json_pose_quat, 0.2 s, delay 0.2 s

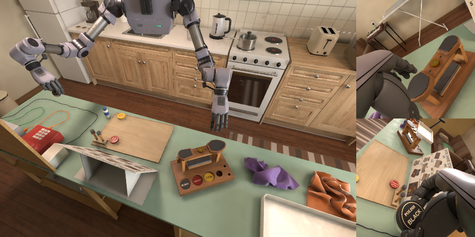R 535 -440 327, 0 0 -100, 43 90 0, 49, tips 14 14 124, 23 78 126, 5 78 125, -12 42 56, -28 39 51. L 591 424 255, 0 0 -100, -100 0 0, 96, tips 15 12 123, 26 -105 124, 5 -106 125, -16 -106 122, -40 -102 103. Base. Camera 1207 329 892, -69 -10 -72, -13 99 -1
{"right": {"position": [0.535, -0.440, 0.327], "rotation": [0.001, 0.220, 0.976, 0.000], "gripper": 0.049, "thumb": [0.014, 0.014, 0.124], "index": [0.023, 0.078, 0.126], "middle": [0.005, 0.078, 0.125], "ring": [-0.012, 0.042, 0.056], "little": [-0.028, 0.039, 0.051]}, "left": {"position": [0.591, 0.424, 0.255], "rotation": [0.001, 0.707, -0.707, 0.001], "gripper": 0.096, "thumb": [0.015, 0.012, 0.123], "index": [0.026, -0.105, 0.124], "middle": [0.005, -0.106, 0.125], "ring": [-0.016, -0.106, 0.122], "little": [-0.040, -0.102, 0.103]}, "base": [0.000, 0.000, 0.000]}

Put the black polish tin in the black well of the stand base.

{"right": {"position": [0.536, -0.439, 0.327], "gripper": 0.034, "thumb": [0.016, 0.033, 0.121], "index": [0.022, 0.068, 0.124], "middle": [0.005, 0.068, 0.123], "ring": [-0.011, 0.042, 0.057], "little": [-0.027, 0.040, 0.051]}, "left": {"position": [0.592, 0.425, 0.256], "rotation": [0.000, 0.707, -0.707, 0.001]}, "base": [0.046, 0.035, 0.116]}
